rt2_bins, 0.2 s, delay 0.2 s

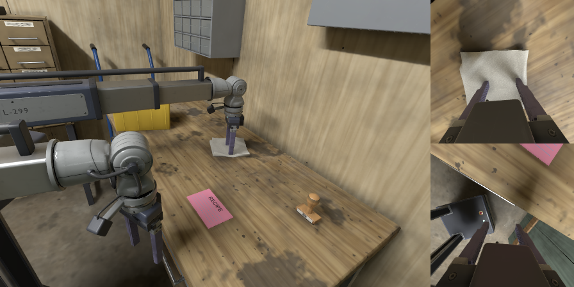R 474 125 916, 0 0 -100, 94 -34 0, 60. L 568 612 915, 0 0 -100, 34 -94 0, 60. Camera 665 -145 1356, -17 85 -49, 97 23 6

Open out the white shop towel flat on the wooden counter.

0 128 128 130 128 128 128 64 128 128 130 128 128 128 62
